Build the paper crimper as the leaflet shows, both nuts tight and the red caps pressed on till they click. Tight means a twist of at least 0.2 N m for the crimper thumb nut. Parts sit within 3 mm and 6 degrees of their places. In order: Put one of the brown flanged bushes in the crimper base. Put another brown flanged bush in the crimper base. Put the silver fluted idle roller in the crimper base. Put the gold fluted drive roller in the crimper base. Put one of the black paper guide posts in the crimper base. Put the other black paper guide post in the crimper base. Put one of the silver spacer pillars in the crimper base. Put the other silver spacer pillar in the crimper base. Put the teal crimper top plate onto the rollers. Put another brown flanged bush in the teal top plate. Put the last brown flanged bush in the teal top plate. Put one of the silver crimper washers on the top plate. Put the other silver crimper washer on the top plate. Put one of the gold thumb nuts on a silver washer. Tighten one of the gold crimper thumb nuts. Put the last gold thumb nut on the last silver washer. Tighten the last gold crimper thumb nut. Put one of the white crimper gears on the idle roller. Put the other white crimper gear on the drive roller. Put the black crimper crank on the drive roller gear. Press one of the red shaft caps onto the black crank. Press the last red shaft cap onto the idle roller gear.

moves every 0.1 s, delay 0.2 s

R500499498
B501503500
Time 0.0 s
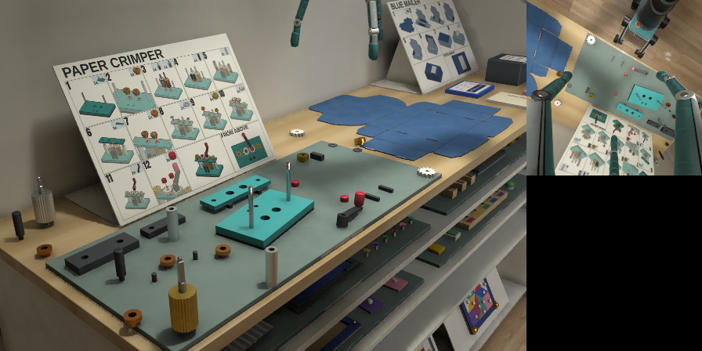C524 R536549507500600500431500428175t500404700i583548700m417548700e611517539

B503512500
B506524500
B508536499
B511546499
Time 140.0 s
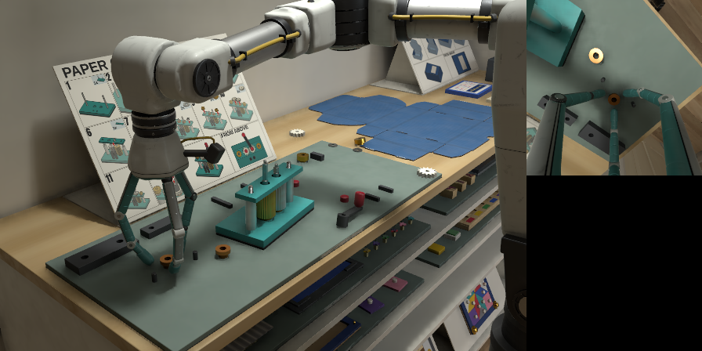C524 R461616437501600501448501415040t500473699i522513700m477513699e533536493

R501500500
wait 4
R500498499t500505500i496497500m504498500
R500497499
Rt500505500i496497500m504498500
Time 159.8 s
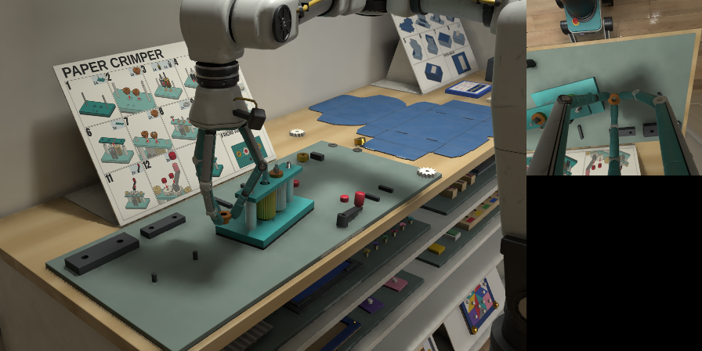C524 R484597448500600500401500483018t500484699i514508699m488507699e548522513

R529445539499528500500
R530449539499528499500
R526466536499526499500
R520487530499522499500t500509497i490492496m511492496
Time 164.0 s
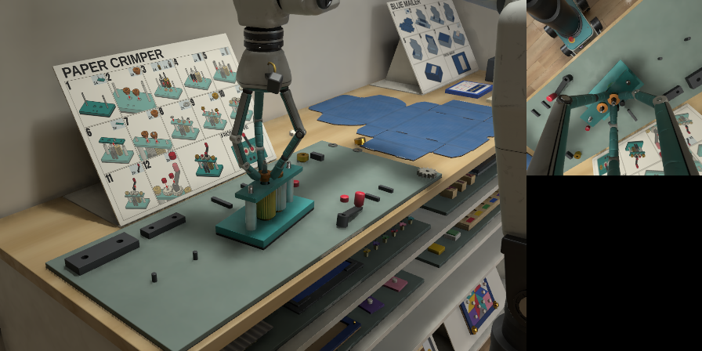C524 R499594468500600500405500533018t500484699i514507699m488506699e567518527

Ri488491495
R500500498
R501501498
hold
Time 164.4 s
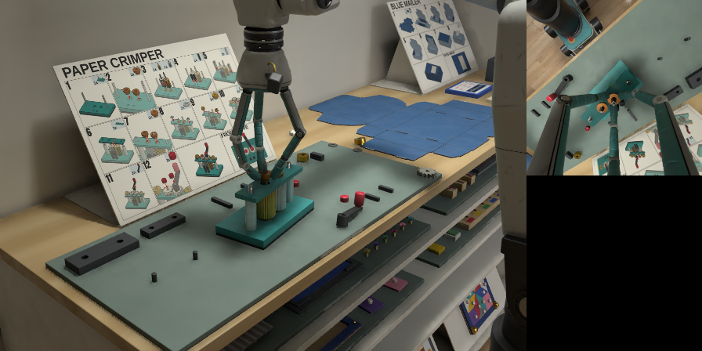C524 R499594468500600500406500533018t500484699i514507699m488506699e567518527

R501501498
R500501498
R500502498m511490495
hold
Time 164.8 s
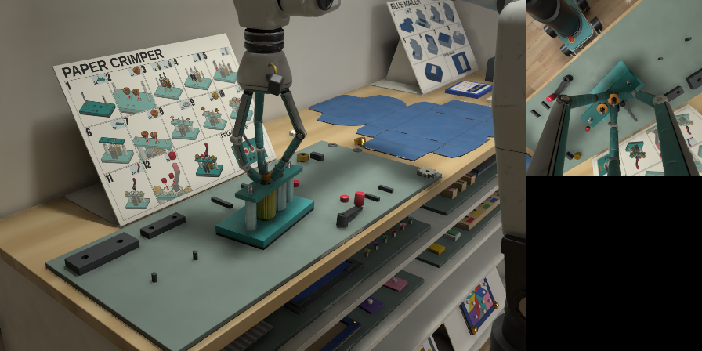C524 R499595467500600500405500533018t500484699i514507699m488506699e567518527

R500501498
R500501498
R500501498
R500501498
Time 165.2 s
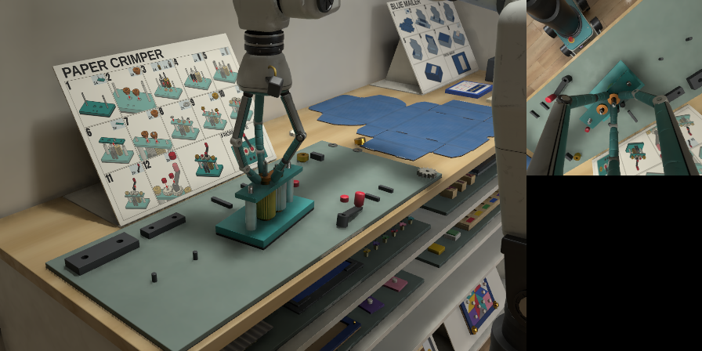C524 R499595467500600500406500533018t500484699i514507699m488506699e567519527

R500502498
R500501498m512489495
hold
hold
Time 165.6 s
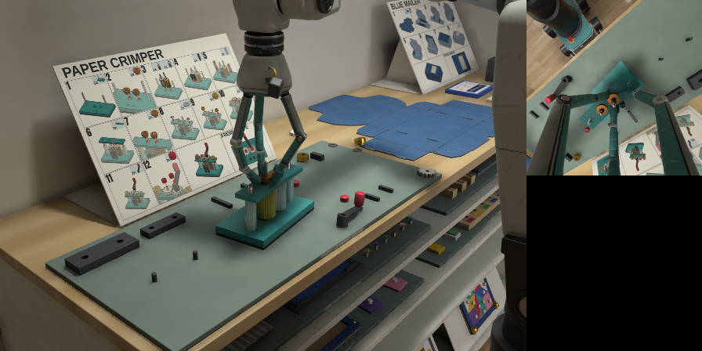C524 R499596467500600500405500533018t500484699i513507699m487506699e567519527

hold
R500500499
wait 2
R500498498
R501497498
R501496498
hold
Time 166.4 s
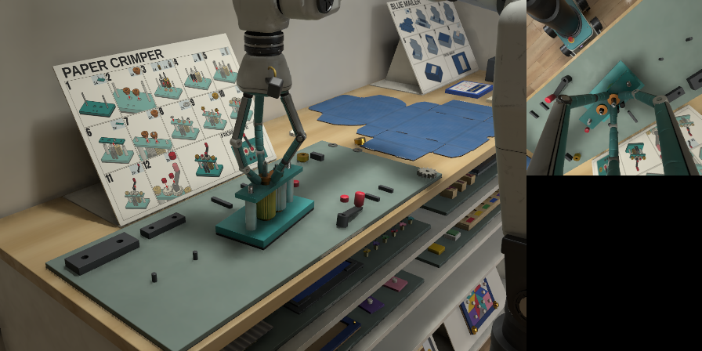C524 R499595467500600500405500533018t500483699i513507699m487506699e567519527

hold
hold
hold
R499497499
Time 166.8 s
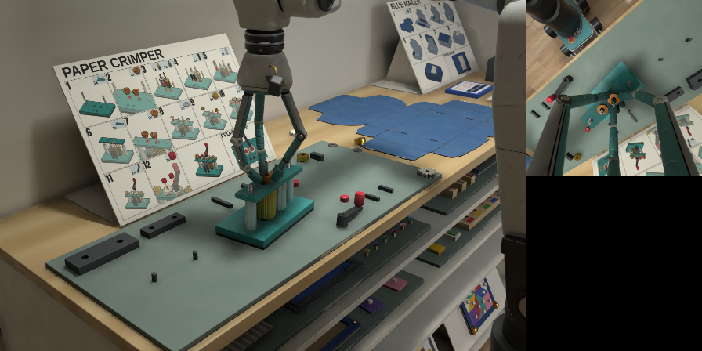C524 R499595467500600500405500533018t500483699i513507699m487506699e567519527

R499496499
hold
R499498499m513490494
hold
hold
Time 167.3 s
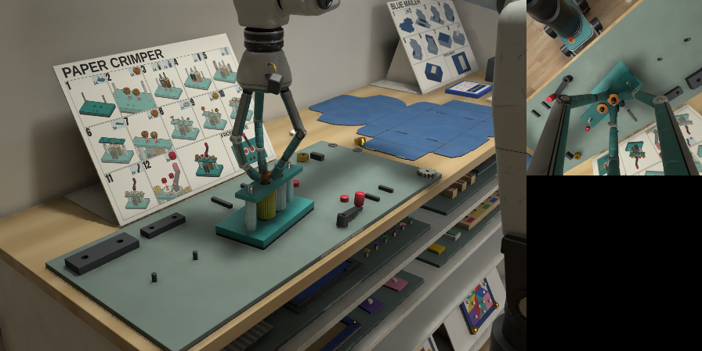C524 R499594467500600500406500533018t500483699i513507699m487506699e567518527

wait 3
R500500499
R501501499
hold
R501501498
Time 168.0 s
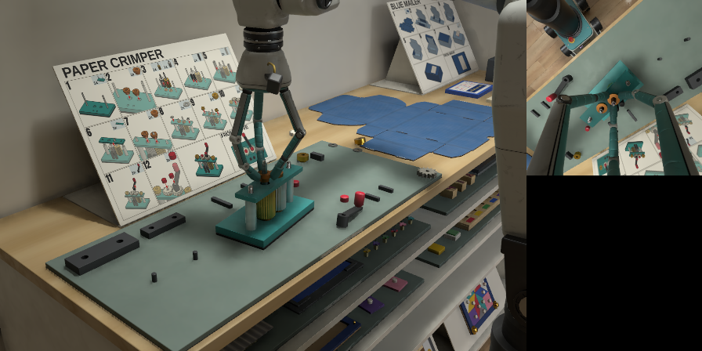C524 R499594467500600500405500533018t500483699i513507699m487506699e567518527

R500501498
R500502498
Rt500513496i489490496
R500501499
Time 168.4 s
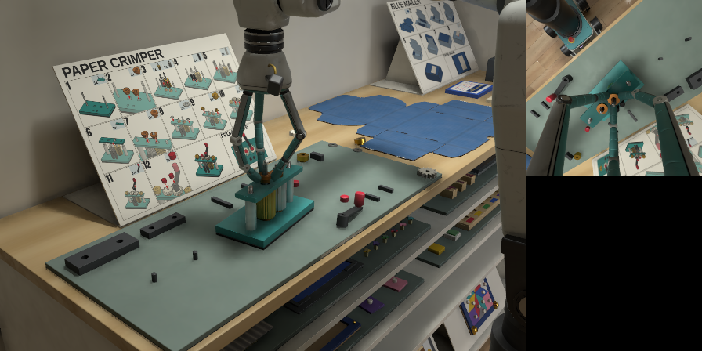C524 R499595467500600500405500533018t500483699i513507699m487506699e567519527

R500501499
R500501499
R500501498
R501501498
